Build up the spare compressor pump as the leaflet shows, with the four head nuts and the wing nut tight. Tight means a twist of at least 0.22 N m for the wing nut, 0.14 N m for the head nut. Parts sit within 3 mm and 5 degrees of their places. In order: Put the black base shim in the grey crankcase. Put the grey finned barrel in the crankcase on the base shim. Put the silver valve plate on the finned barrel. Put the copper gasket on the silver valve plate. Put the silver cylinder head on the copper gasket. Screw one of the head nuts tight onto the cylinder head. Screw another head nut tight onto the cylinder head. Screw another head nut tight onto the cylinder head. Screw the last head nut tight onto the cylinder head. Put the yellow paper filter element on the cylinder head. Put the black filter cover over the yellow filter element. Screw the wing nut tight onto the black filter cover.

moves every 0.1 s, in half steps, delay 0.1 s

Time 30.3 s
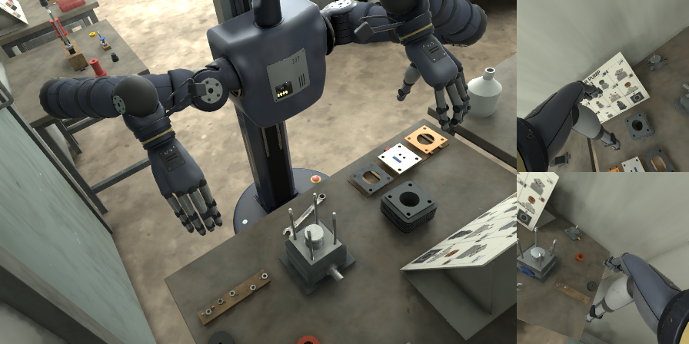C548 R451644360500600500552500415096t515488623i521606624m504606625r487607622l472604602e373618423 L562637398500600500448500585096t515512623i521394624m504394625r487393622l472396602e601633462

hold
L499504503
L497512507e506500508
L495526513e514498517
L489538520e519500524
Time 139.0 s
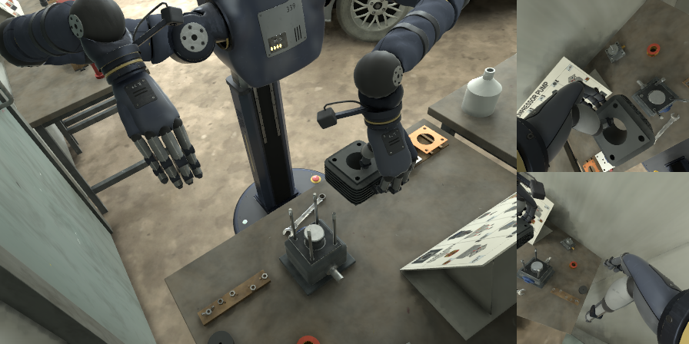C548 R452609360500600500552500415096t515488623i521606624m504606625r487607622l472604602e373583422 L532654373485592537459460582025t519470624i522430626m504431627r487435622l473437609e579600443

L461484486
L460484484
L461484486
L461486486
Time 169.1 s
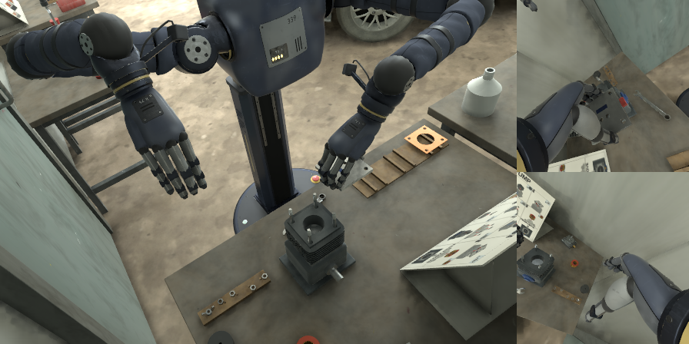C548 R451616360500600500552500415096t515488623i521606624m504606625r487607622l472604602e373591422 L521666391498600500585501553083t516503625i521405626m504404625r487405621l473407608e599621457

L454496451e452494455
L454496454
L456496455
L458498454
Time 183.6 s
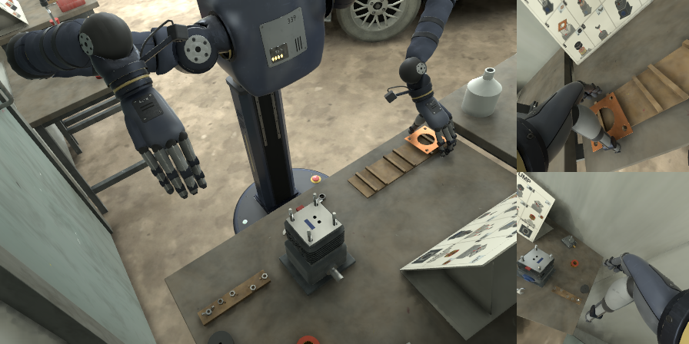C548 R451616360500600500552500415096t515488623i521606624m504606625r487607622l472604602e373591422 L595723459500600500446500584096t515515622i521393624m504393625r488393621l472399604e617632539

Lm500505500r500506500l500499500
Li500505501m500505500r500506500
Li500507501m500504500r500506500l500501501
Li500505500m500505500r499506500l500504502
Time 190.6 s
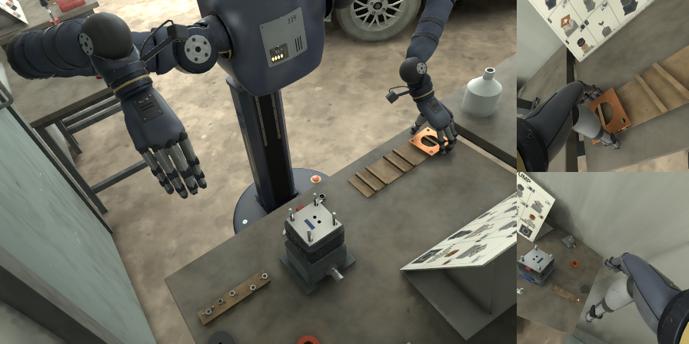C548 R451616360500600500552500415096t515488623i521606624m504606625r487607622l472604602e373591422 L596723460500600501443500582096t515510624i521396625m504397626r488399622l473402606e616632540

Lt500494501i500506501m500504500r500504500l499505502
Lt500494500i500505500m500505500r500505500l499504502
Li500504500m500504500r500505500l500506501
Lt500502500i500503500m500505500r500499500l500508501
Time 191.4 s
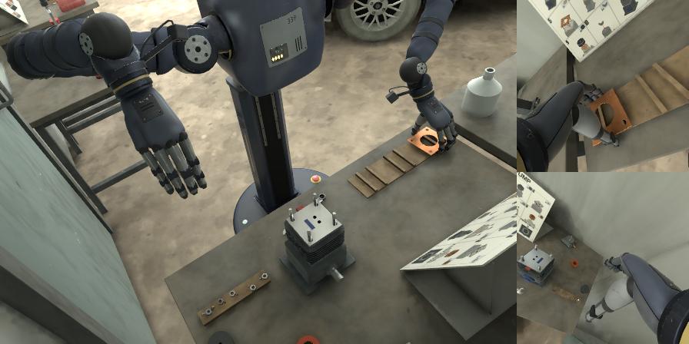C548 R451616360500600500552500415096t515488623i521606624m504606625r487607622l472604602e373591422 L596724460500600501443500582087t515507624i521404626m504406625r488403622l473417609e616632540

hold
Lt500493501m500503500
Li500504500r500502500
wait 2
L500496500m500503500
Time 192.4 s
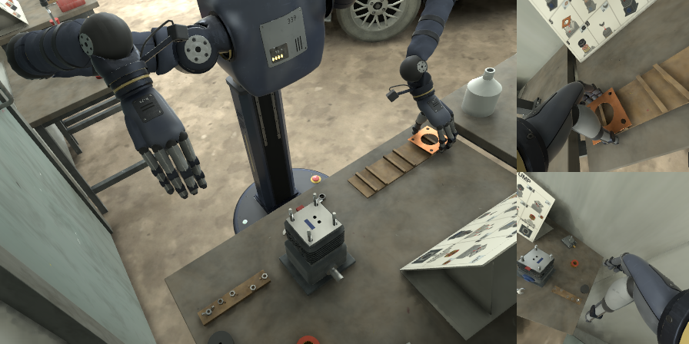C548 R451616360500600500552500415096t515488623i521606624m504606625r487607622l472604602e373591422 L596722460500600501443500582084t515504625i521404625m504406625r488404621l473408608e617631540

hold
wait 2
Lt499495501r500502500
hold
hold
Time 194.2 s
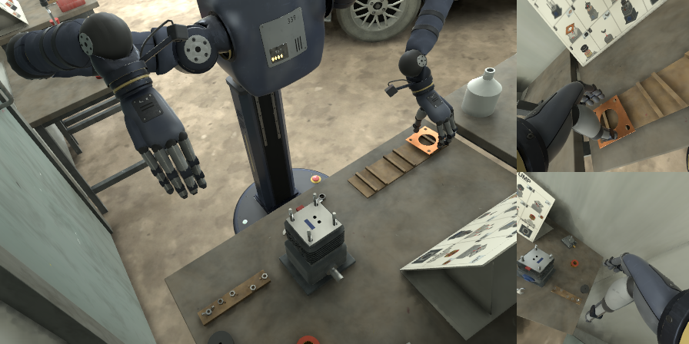C548 R451616360500600500552500415096t515488623i521606624m504606625r487607622l472604602e373591422 L594717459500600501443500582073t515497626i521409626m504410625r488410621l473410609e616630541

Lm500505500r500505500l500504500
Lt500499500i500503500m500505500r500505500l500503500
Lt500498500m500505500r500505500l500504500
Li500503500m500505500r500505500l500504500
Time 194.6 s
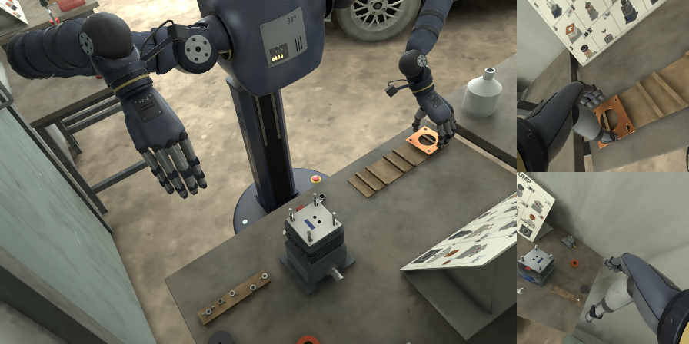C548 R451616360500600500552500415096t515488623i521606624m504606625r487607622l472604602e373591422 L594717459500600501443500582070t515499625i521412626m504416626r488417621l473417609e616630541

Lt500498500i500503500m500505500r500505500l500504500
Lt500498500i500503500m500505500r500505500l499504500
Li500503500m500505500r500505500l499504500
Lt500498500i500504500m500505500r500504500l500504500
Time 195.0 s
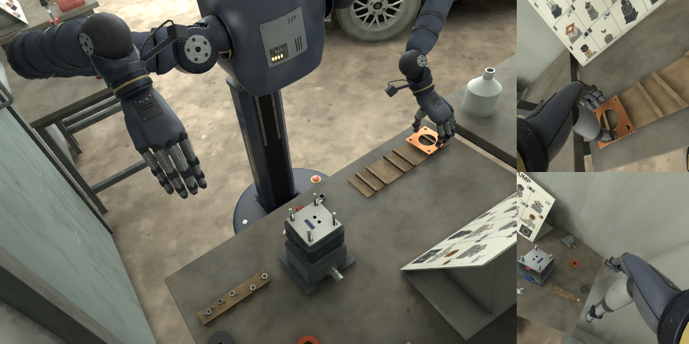C548 R451616360500600500552500415096t515488623i521606624m504606625r487607622l472604602e373591422 L594717459500600501443500582062t515497625i521416626m504423626r488424621l473422609e616630541

Lm500505500r500505500l500504500
Lt499498500i500504500m500505500r500504500l500505500
Lt499498500i500505500m500506500r500504500l500505500
Lt500498500i500506500m500505500r500504500l500505500
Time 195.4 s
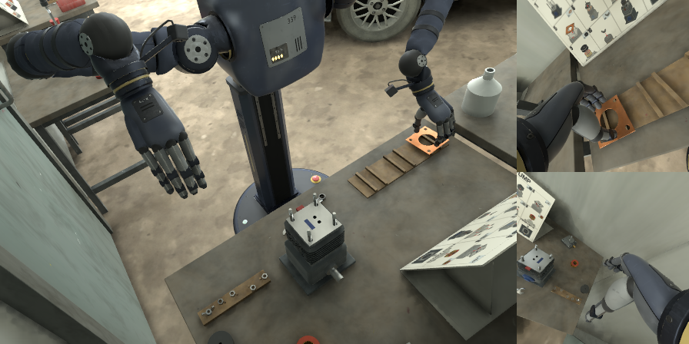C548 R451616360500600500552500415096t515488623i521606624m504606625r487607622l472604602e373591422 L594717459500600501443500582055t515495625i521420626m504429626r488430621l472428609e616630541

Lt500497500i500506500m500506500r500504500l500505500
Li500507500m500506500r500504500l500506500
Lt500496500i500507500m500506500r500504500l500506500
Lt500495499i500507499m500506499r500504500l500506500
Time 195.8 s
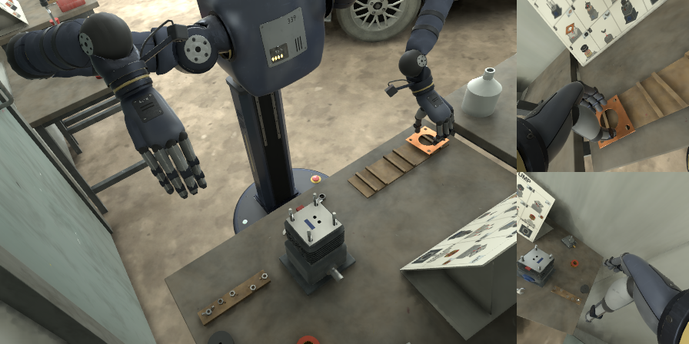C548 R451616360500600500552500415096t515488623i521606624m504606625r487607622l472604602e373591422 L594717459500600501443500582044t515492625i521428626m504436626r488434621l472434609e616630541

Lt500494499i500507499m500506499r500504500l500506500
Lt500492500i500506500m500505500r500504500l500506500
Lt500492500i500504500m500504500r500504500l500506500
Lt500492500i500505500m500504500r500504500l500505500
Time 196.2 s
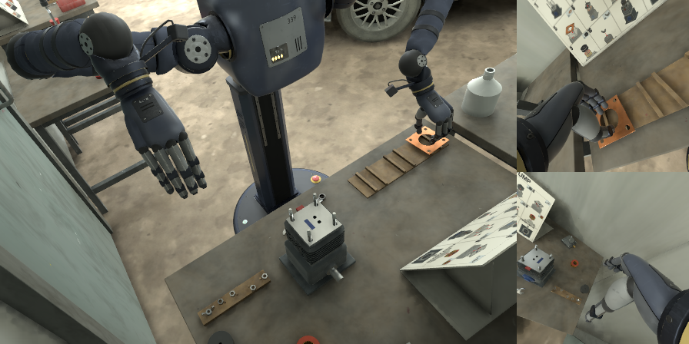C548 R451616360500600500552500415096t515488623i521606624m504606625r487607622l472604602e373591422 L594717459500600501443500582029t515485624i521437625m504444625r488440621l472442610e616630541

Lt500492500i500505500m500505500r500504500
Lt500493500i500505500r500504500
Lt500493500i500505500r500505500
Lt500492500i500505500r500504500
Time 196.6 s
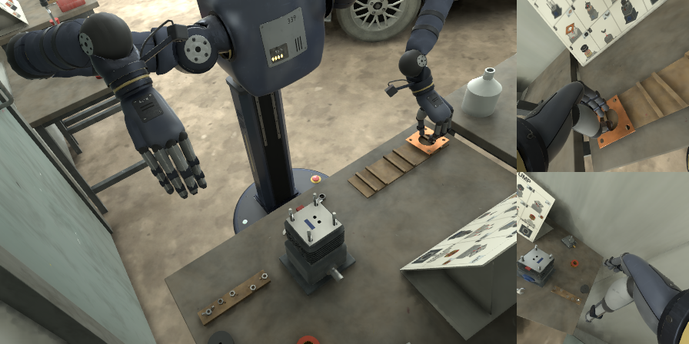C548 R451616360500600500552500415096t515488623i521606624m504606625r487607622l472604602e373591422 L594717459500600501443500582014t515475624i521443626m504449625r488445621l472447610e616630541

Lt500493500i500506500r500503500
Lt500493500
Lt500499500i500493500m500489500r500491500l500490500
Lt500510500i500484500m500485500r500481500l500480500
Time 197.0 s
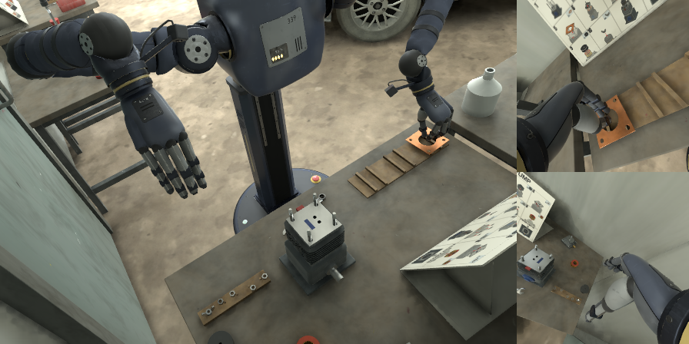C548 R451616360500600500552500415096t515488623i521606624m504606625r487607622l472604602e373591422 L594717459500600501443500582002t515466625i521449626m504450625r488449621l472447610e616630541

Lt500519500i500477500m500476500r500478500l499478500
Lt500525500i500476500m500477501r500478500l500477500
Lt500526500i500471500m500476501r500476501l499477497
Lt500524500i500471499m500473500r500477501l500478494
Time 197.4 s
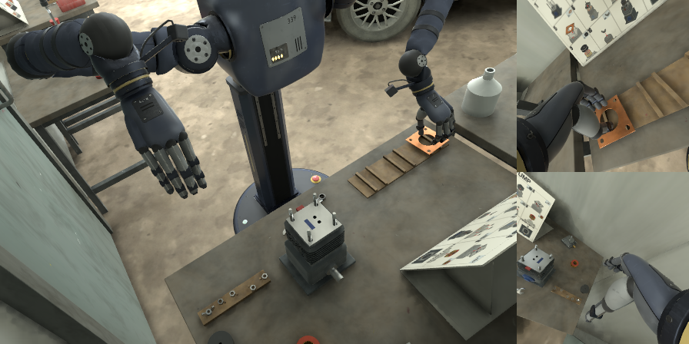C548 R451616360500600500552500415096t515488623i521606624m504606625r487607622l472604602e373591422 L594717459500600501443500582042t515483625i521426626m504425626r488425622l472422610e616630541

Lt500521498i500477498m500475499r500475499l501483494
Ll500488495
Lt500506498
hold
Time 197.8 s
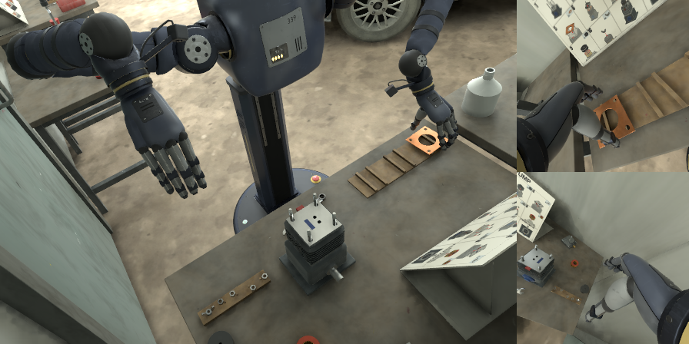C548 R451616360500600500552500415096t515488623i521606624m504606625r487607622l472604602e373591422 L594717459500600501443500582096t515511624i521395625m504394626r488394622l472397603e616630541

hold
hold
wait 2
L501506502
L502510503497500499500
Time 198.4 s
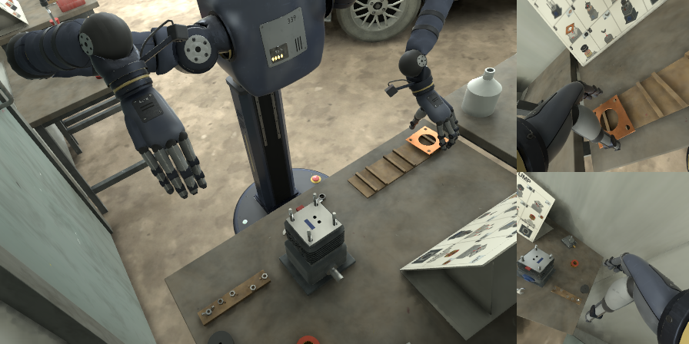C548 R451616360500600500552500415096t515488623i521606624m504606625r487607622l472604602e373591422 L594717459500600501443500582096t515513623i521395625m504393625r488392621l471395602e616630541

L502514506
L502514506499498498500
L501512504499500498500
L501512504497500499500
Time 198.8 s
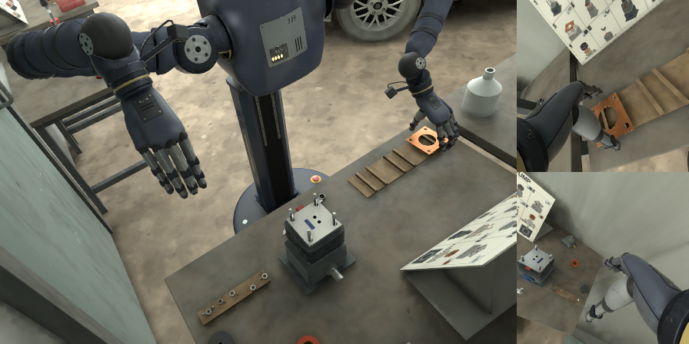C548 R451616360500600500552500415096t515488623i521606624m504606625r487607622l472604602e373591422 L595720460501600499443501582096t515513623i521395625m504393625r488392621l471395602e616631541

L502512503
L501512502499500498500
L500512500
L502510499
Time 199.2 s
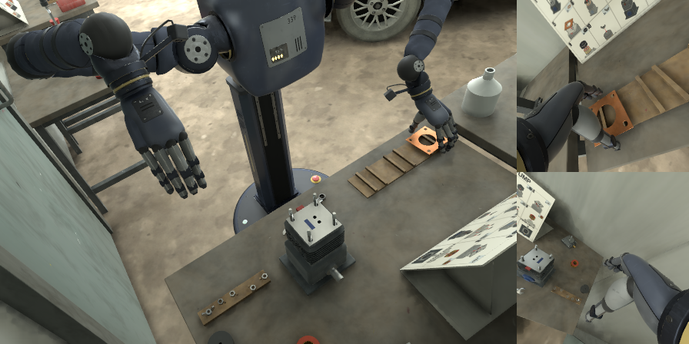C548 R451616360500600500552500415096t515488623i521606624m504606625r487607622l472604602e373591422 L595722461501600498443503582096t515513623i521395625m504393625r488392621l471395602e616632541

L504506495
L505502489
L506500488
L506498488
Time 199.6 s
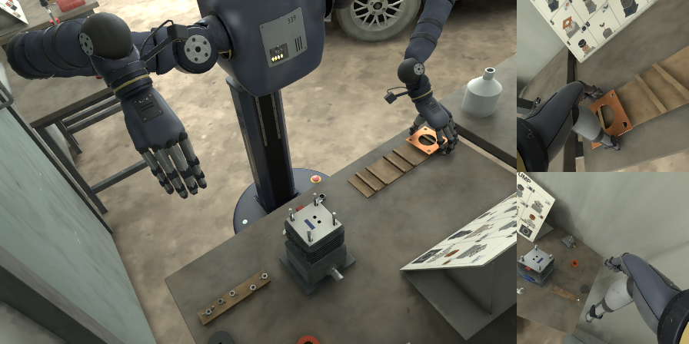C548 R451616360500600500552500415096t515488623i521606624m504606625r487607622l472604602e373591422 L596724460502600498443503582096t515513623i521395625m504393625r488392621l471395602e616633539

hold
hold
hold
hold
hold
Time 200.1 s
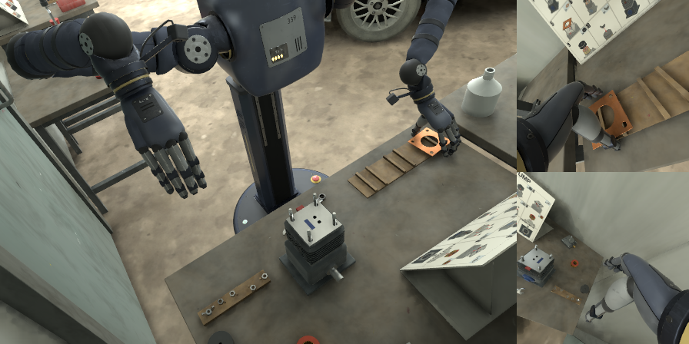C548 R451616360500600500552500415096t515488623i521606624m504606625r487607622l472604602e373591422 L596724458502600498443503582096t515513623i521395625m504393625r488392621l471395602e617633539

L500502500
hold
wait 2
L496500505500498500500
L493500507
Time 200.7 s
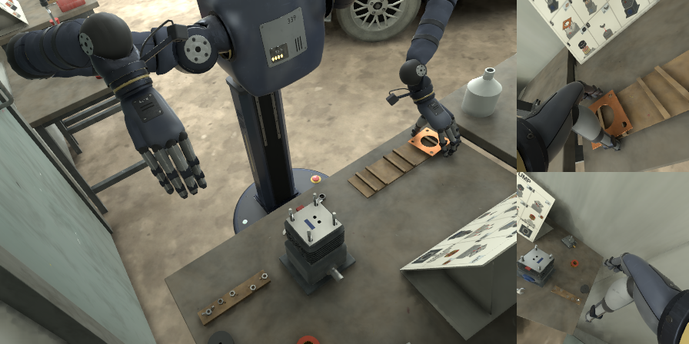C548 R451616360500600500552500415096t515488623i521606624m504606625r487607622l472604602e373591422 L596724458502600498443503582096t515513623i521395625m504393625r488392621l471395602e617633538

L492502510500498500500
L494502509500498500500
L497500507
hold
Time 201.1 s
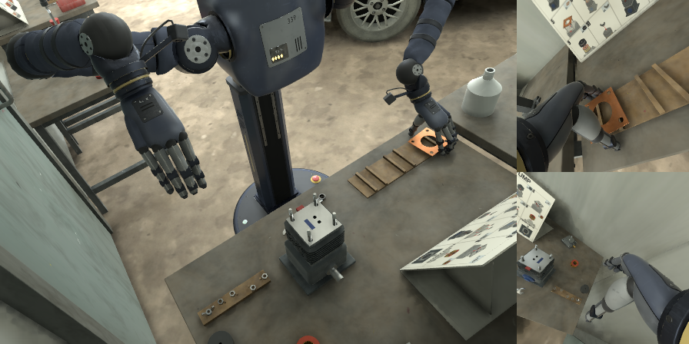C548 R451616360500600500552500415096t515488623i521606624m504606625r487607622l472604602e373591422 L595724460502600498441503581096t515513623i521395625m504393625r488392621l471395602e616634539

hold
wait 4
Lt500489502i500505501m500506500r500506500l501503502
hold
Lt500491501i500499500m500505500r500506500
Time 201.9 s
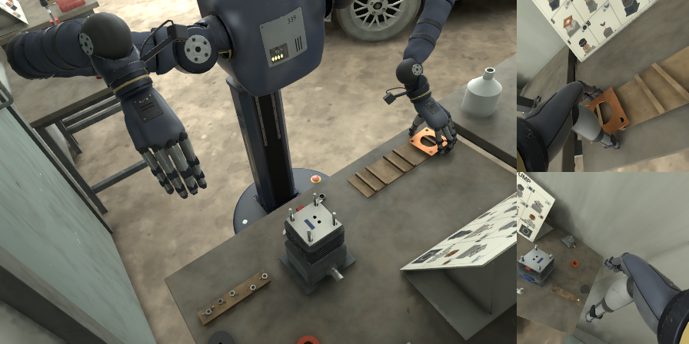C548 R451616360500600500552500415096t515488623i521606624m504606625r487607622l472604602e373591422 L595724460502600498441503581094t515508624i521400626m504396625r488396621l472396603e616633539

Lt500499500m500505500r500506500l500503502
Lm500505500r500506500l500503502
Lm500505500r500506500l500503502
Lm500505500r500506500l500504502
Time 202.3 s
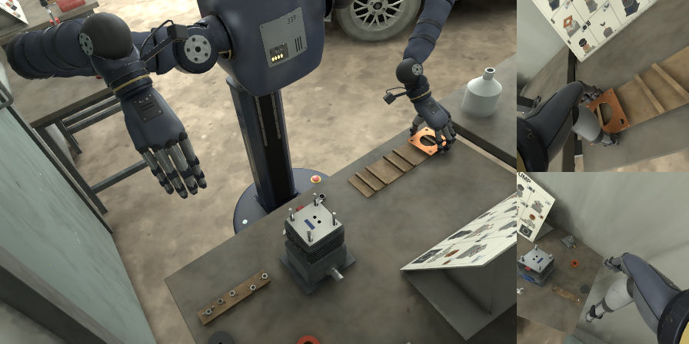C548 R451616360500600500552500415096t515488623i521606624m504606625r487607622l472604602e373591422 L595724460502600498441503581090t515505624i521398625m504403625r488403621l472400605e616633539

Lm500505500r500500501l500504502
L500500500t500493501i500501500m500501500r500500501
Lt500485502i500504501m500502500
Lt500479502i500507502m500504500
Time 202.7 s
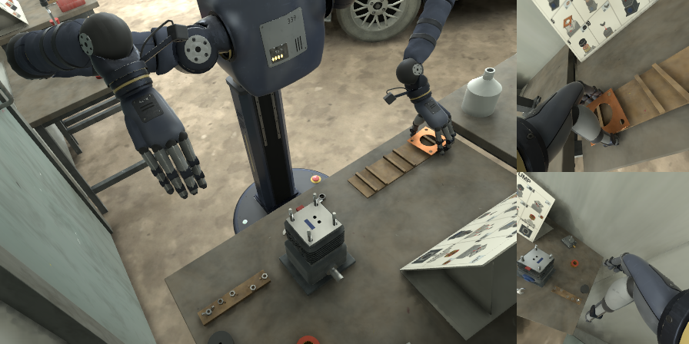C548 R451616360500600500552500415096t515488623i521606624m504606625r487607622l472604602e373591422 L595724460501600498441502581087t515504624i521400626m504404625r488404622l473405607e616633539

Lm500505500
Li500506501m500506500r500502500
Lt501483501r500503500
hold
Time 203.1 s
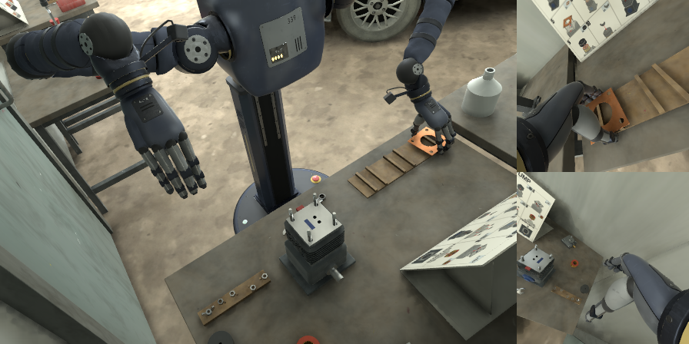C548 R451616360500600500552500415096t515488623i521606624m504606625r487607622l472604602e373591422 L595724460501600498441502581083t515501625i521401626m504405625r487403622l473405607e616633539

L500500500m500506500r500504500
L500496500
L500490500i500507502m500507500l500501500
L500486500i500508502r500505501
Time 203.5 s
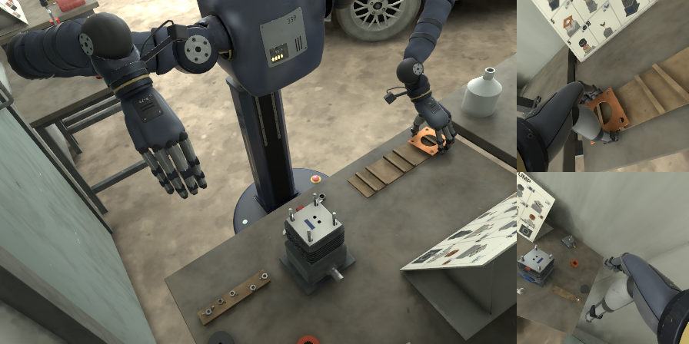C548 R451616360500600500552500415096t515488623i521606624m504606625r487607622l472604602e373591422 L595724460501600498441502581082t515499625i521400626m504405625r487403622l473405607e616633540

L501486502
hold
hold
Lt499484500i500509502m500504500
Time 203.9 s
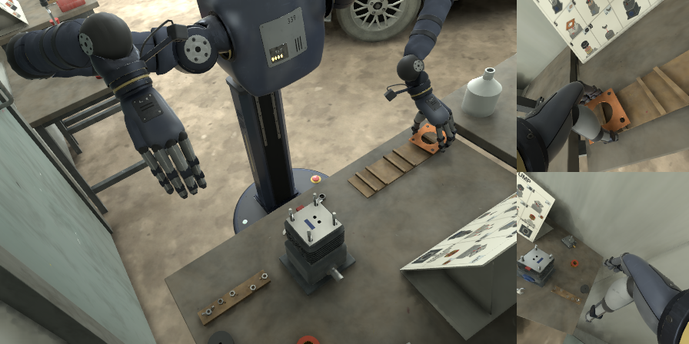C548 R451616360500600500552500415096t515488623i521606624m504606625r487607622l472604602e373591422 L595721460502600498441503581081t516499625i521400626m504407625r487405622l473406607e616632541

hold
hold
hold
L496492498
L493486493t498485501r501503500
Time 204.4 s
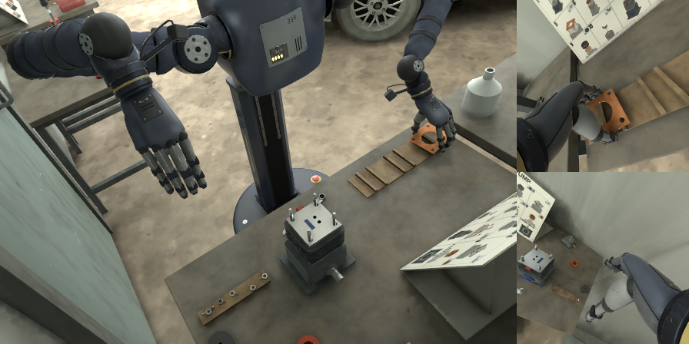C548 R451616360500600500552500415096t515488623i521606624m504606625r487607622l472604602e373591422 L595721460502600498441503581080t516499625i521400626m504407625r487405622l473405607e616632541

L485484486
L476486480499500503500
L467492474498502504500
L460498470498502504500e509516457
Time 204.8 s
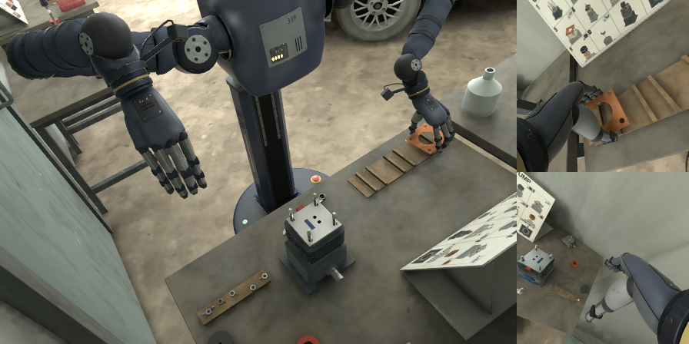C548 R451616360500600500552500415096t515488623i521606624m504606625r487607622l472604602e373591422 L591718457501600498441502581081t515500625i521400626m504407625r488405622l473405607e617633539

L456500465496502505500
L457500462496504505500
L456500465498504504500
L454498466498502504500
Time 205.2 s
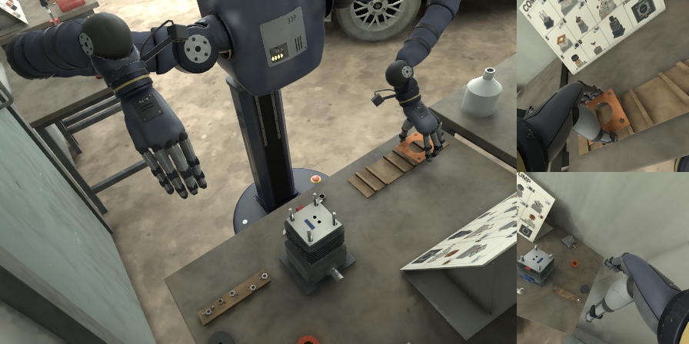C548 R451616360500600500552500415096t515488623i521606624m504606625r487607622l472604602e373591422 L582718449497600495443502582081t515500625i521400626m504407625r488405622l473405607e618637529

L456498468496502505500
L458498468496504505500e500520454
L456498465496504505500
L453496464498502504500
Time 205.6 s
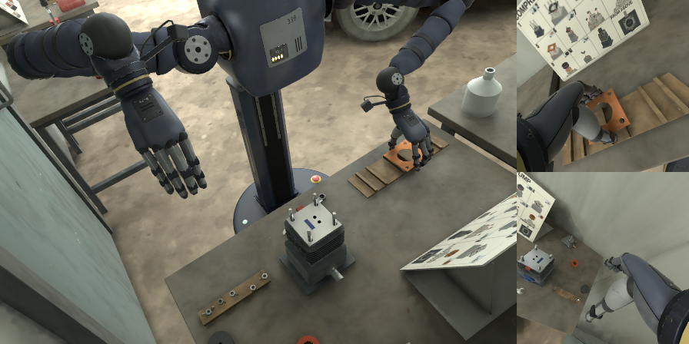C548 R451616360500600500552500415096t515488623i521606624m504606625r487607622l472604602e373591422 L572718442493600493445502583081t515500625i521400626m504407625r488405622l473405607e618643519

L456498472499502506500
L466498480498502504500t501484501i499509502m500503500r500504500l500501501
L477498484
L484498487498502501500
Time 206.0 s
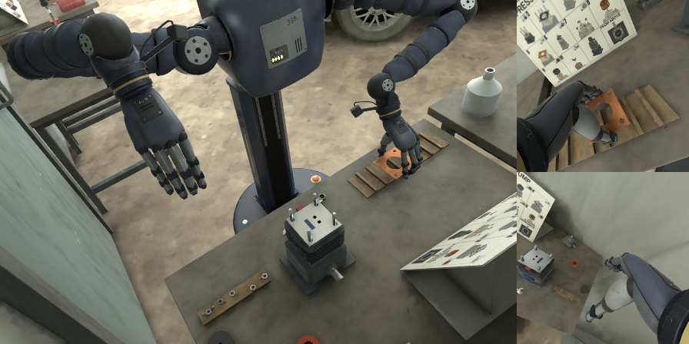C548 R451616360500600500552500415096t515488623i521606624m504606625r487607622l472604602e373591422 L563718436490599492446502584081t515500625i521400626m504407625r488405622l473405607e617648510

L493498493
hold
hold
hold
L495494496t499484500r500504500
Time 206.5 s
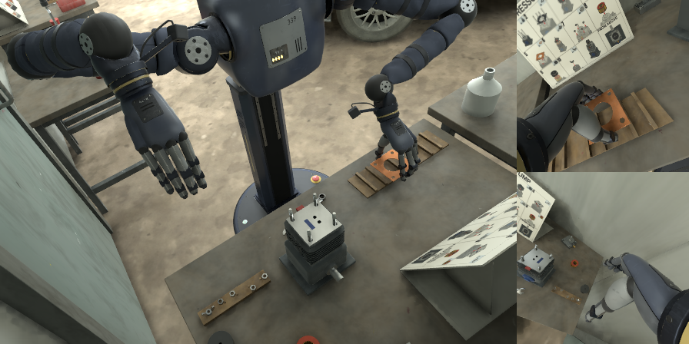C548 R451616360500600500552500415096t515488623i521606624m504606625r487607622l472604602e373591422 L562717434490599491447502585081t516500625i520400626m504407625r487405622l473406607e616649507

L492488491e499494484
L484478484
L478472479
L472464473
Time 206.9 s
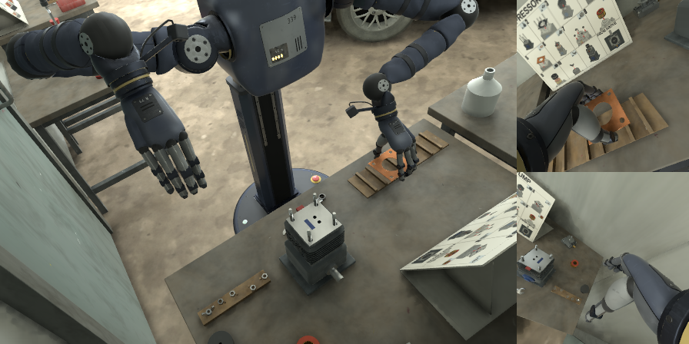C548 R451616360500600500552500415096t515488623i521606624m504606625r487607622l472604602e373591422 L559714432490599491447502585081t516500624i520400626m504407625r487406621l473406607e616648504

L468456468
L467450467e490490444
L467448467501502502500
L467448467
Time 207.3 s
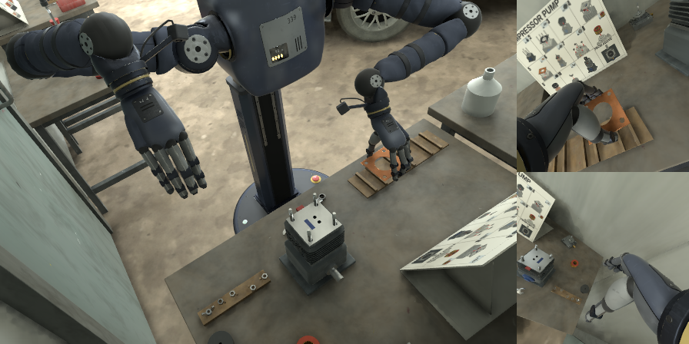C548 R451616360500600500552500415096t515488623i521606624m504606625r487607622l472604602e373591422 L552704425490599491447502585081t516500624i520400626m504407625r487406621l473406607e614648494

L466452468t498485501i501509502r501505501l499501501
L466454468
L467454467e481482440
L466456465t498483501i500507502r500503500
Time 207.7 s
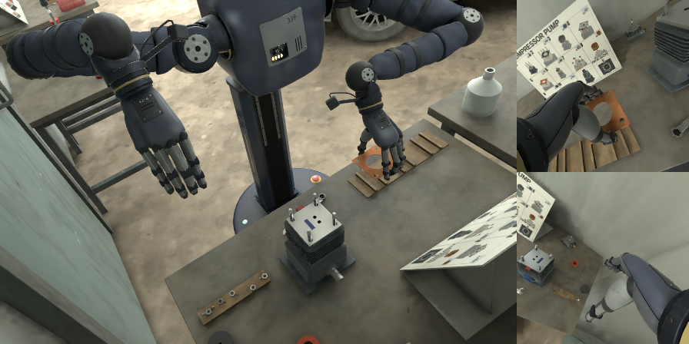C548 R451616360500600500552500415096t515488623i521606624m504606625r487607622l472604602e373591422 L545694418489599492447501585081t515500624i521401626m504408625r488406622l472406607e610646482

L468456464500502500500
L468456464
L469456466
L468456468t501483501l501500500
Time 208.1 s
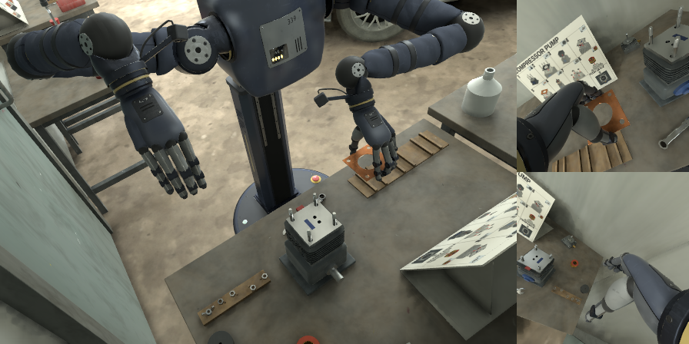C548 R451616360500600500552500415096t515488623i521606624m504606625r487607622l472604602e373591422 L538684410489599492448501585081t513501624i521401626m504408626r487406622l472406607e605642470

L467454467e471472454
L467456467
L466458468500502500500l499502501
L466460468
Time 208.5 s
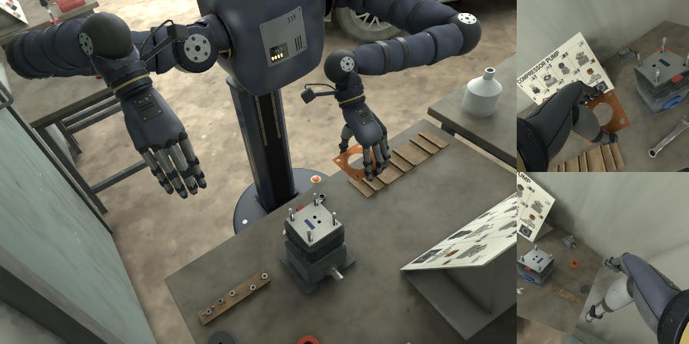C548 R451616360500600500552500415096t515488623i521606624m504606625r487607622l472604602e373591422 L531675403489599492448501586081t514501624i521401626m504408626r487406622l473405607e599637460

L466460465
L465468461
L463478457
L460488452e458486464
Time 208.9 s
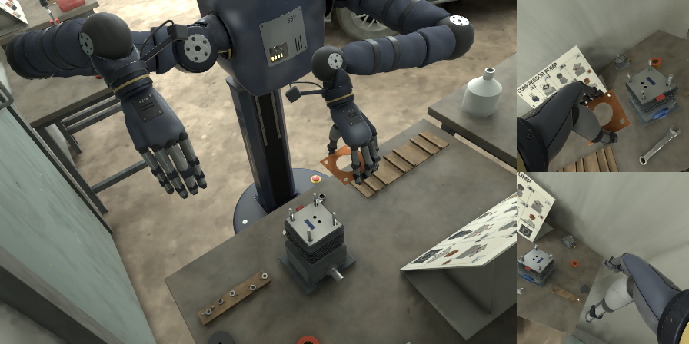C548 R451616360500600500552500415096t515488623i521606624m504606625r487607622l472604602e373591422 L523667395489599493449501586081t514501624i521401626m504408626r487406622l472406607e591633451

L457496452
L457496452
L457494452e452486470
L457496452e453466471
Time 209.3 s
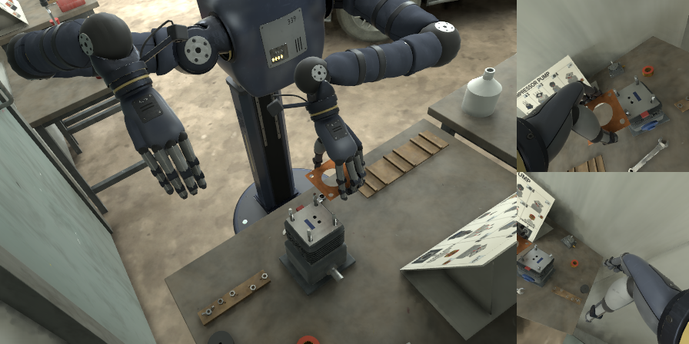C548 R451616360500600500552500415096t515488623i521606624m504606625r487607622l472604602e373591422 L514666384489599493449500586081t514501624i521401626m504408626r487406622l472406607e581631443

L457498452e455450473
L461502454e454456476
L466506458
L474510467t501483501i499507502r500504501l500501500
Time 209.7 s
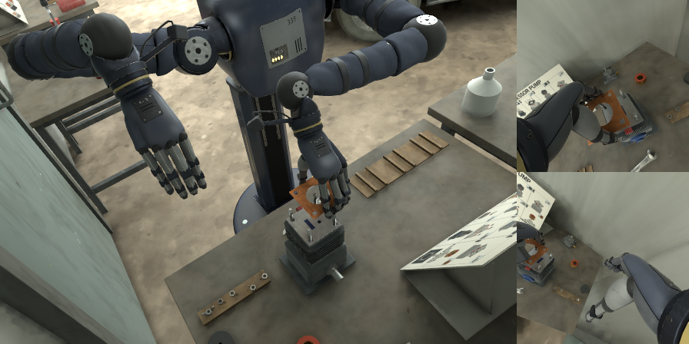C548 R451616360500600500552500415096t515488623i521606624m504606625r487607622l472604602e373591422 L504666374489599493449501586081t514501624i521401626m504408626r487406622l472406607e570622437

L482516478
L490518490
L499518498r501502500l500497499
hold
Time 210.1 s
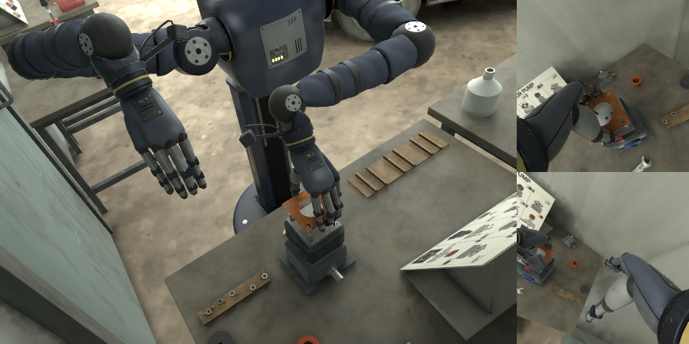C548 R451616360500600500552500415096t515488623i521606624m504606625r487607622l472604602e373591422 L501670369489599493449501586081t516500625i520401626m504408626r487406622l473409608e564624435

hold
Lr500503500l499500500
L500500500
hold
hold
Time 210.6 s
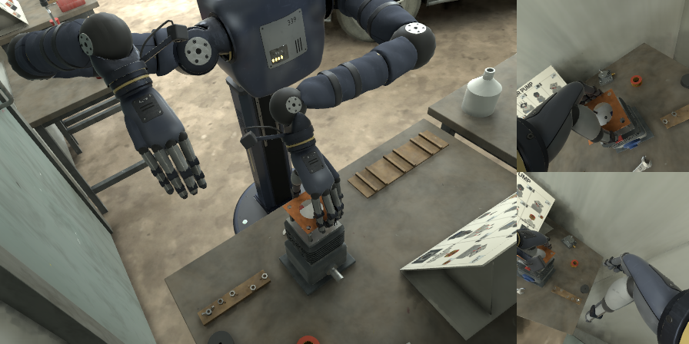C548 R451616360500600500552500415096t515488623i521606624m504606625r487607622l472604602e373591422 L501671369489599492449501586081t516500625i520401626m504408626r487406622l473405607e564625436

hold
L501500502
L502504503498502504500
L502506503498504504500t499484501m501503500r501503500
L503502501498502501500e507496503
L500500500
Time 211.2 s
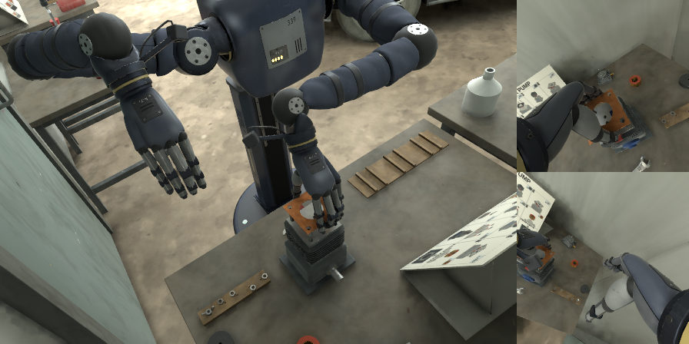C548 R451616360500600500552500415096t515488623i521606624m504606625r487607622l472604602e373591422 L501672370487599492450501587081t516500625i520401626m504408626r487406622l472405607e566626436

L500504500
L500508500
L502506499t498485501r500504501
L500508500
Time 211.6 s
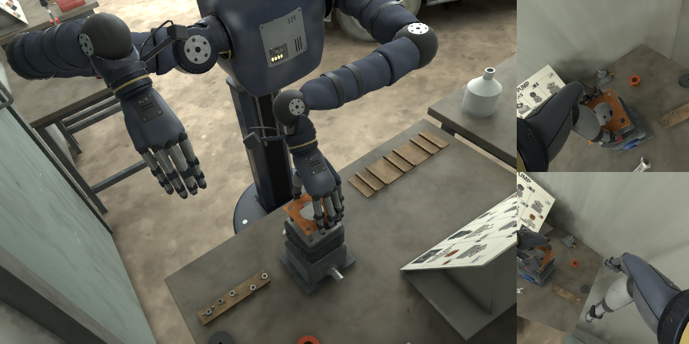C548 R451616360500600500552500415096t515488623i521606624m504606625r487607622l472604602e373591422 L501673369487599491450501587081t516500625i520401626m505408626r488406622l472405607e566625436

L500508500
L500508500r500502500
L501508502
L501508502
